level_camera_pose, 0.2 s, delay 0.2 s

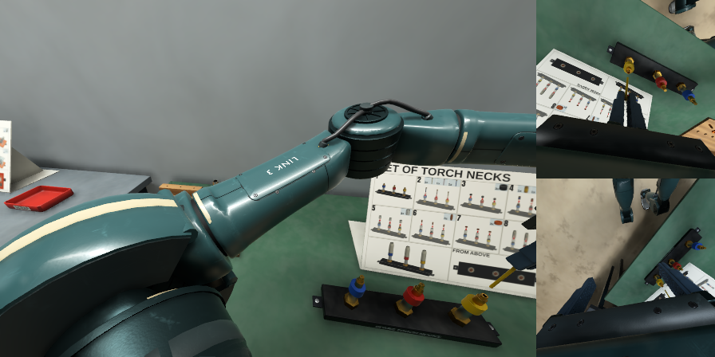R 326 147 -57, 0 100 0, -64 0 76, 110. L 408 265 179, 0 98 19, -100 1 -6, 7. Base. Head 50 32. Camera 488, 0 53 85, 100 0 0
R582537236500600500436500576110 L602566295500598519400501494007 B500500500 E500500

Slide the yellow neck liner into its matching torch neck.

L602569294500598519400501494000
